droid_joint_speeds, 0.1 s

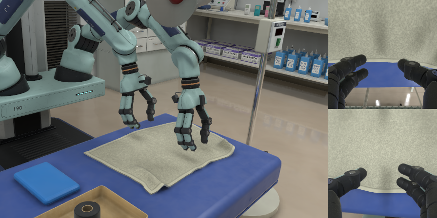R joints -34 48 1 101 -58 39 153, 597 91 80, 32 6 -94, 0 -100 -6, 60, tips 0 -43 177, 15 40 178, -15 41 178. L joints -8 63 4 54 -46 62 -84, 836 107 79, 28 -4 -96, 0 100 -4, 60, tips 0 42 177, 15 -41 178, -15 -40 178. Torso joints 153. Camera 1395 -732 569, -60 71 -36, 74 66 7

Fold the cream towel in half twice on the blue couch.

[0.00, -0.01, 0.02, -0.01, -0.02, 0.05, -0.10, 0.60, 0.000, 0.000, 0.000, 0.000, 0.000, 0.000, 0.000, 0.000, 0.000, -0.01, -0.03, 0.00, 0.04, 0.00, -0.01, 0.02, 0.60, 0.000, 0.000, 0.000, 0.000, 0.000, 0.000, 0.000, 0.000, 0.000, 0.001]
